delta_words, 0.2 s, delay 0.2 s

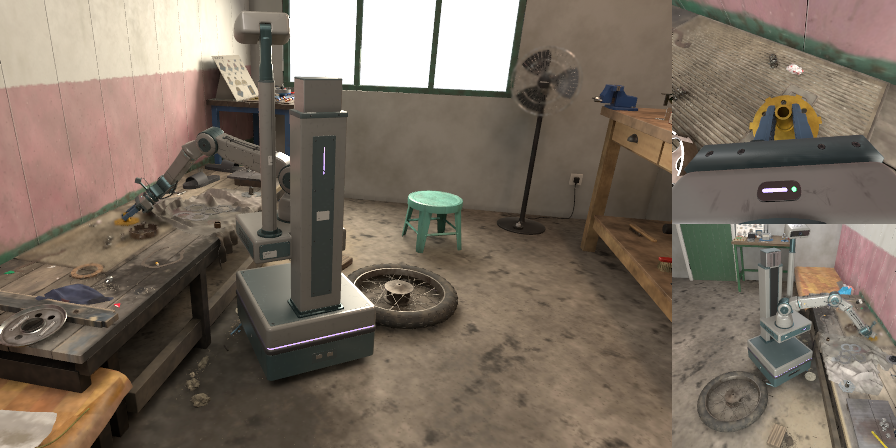R -891 720 1932, -74 57 -34, -42 0 91, 23. Base. Camera 750, 1 35 94, 100 -3 0

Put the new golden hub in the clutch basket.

R right 3 up 21 near 3 cw 1 close 9
